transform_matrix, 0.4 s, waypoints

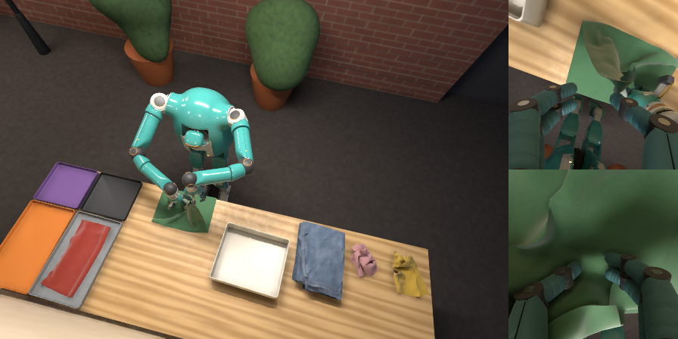R 479 -29 818, 0 0 -100, 0 -100 0, 29, tips 0 -23 146, 12 22 147, -12 23 147. L 495 122 1040, 0 0 -100, 34 -94 0, 41, tips 0 30 145, 12 -28 147, -12 -28 146. Base. Camera 1027 499 2483, -48 -6 -87, -23 97 5
right matrix: 1.000 -0.002 0.002 0.479 -0.002 -1.000 0.001 -0.029 0.002 -0.001 -1.000 0.818; gripper: 0.029; thumb: 0.000 -0.023 0.146; index: 0.012 0.022 0.147; middle: -0.012 0.023 0.147
left matrix: 0.941 0.339 -0.001 0.495 0.339 -0.941 -0.001 0.122 -0.001 0.001 -1.000 1.040; gripper: 0.041; thumb: 0.000 0.030 0.145; index: 0.012 -0.028 0.147; middle: -0.012 -0.028 0.146
base: 0.000 0.000 0.000

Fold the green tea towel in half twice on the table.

right matrix: 1.000 -0.002 0.000 0.478 -0.002 -1.000 0.001 -0.030 0.000 -0.001 -1.000 0.814; gripper: 0.030; thumb: 0.000 -0.024 0.145; middle: -0.012 0.023 0.148
left matrix: 0.941 0.340 0.000 0.500 0.340 -0.941 -0.002 0.129 0.000 0.002 -1.000 1.047; gripper: 0.039; thumb: 0.000 0.027 0.145; index: 0.012 -0.028 0.146; middle: -0.012 -0.029 0.147
